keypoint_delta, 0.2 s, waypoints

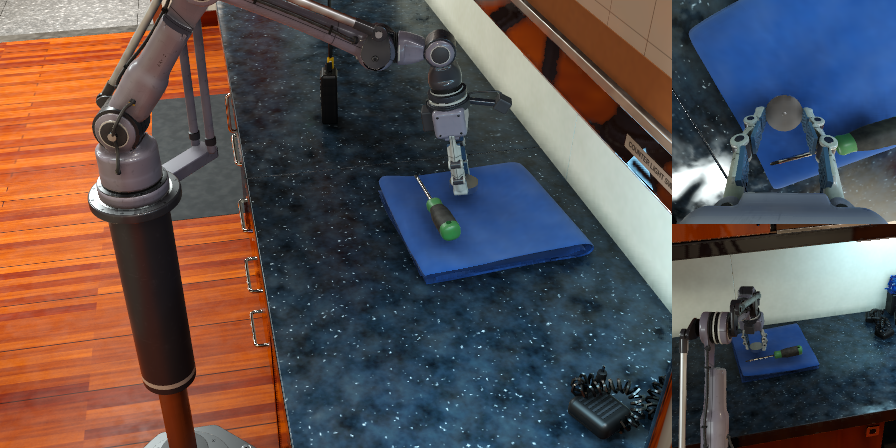R 204 740 1191, 20 98 -3, -17 0 -98, 47. Camera 798, -1 57 82, 100 2 0

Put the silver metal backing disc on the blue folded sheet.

R500501500506500540494500460
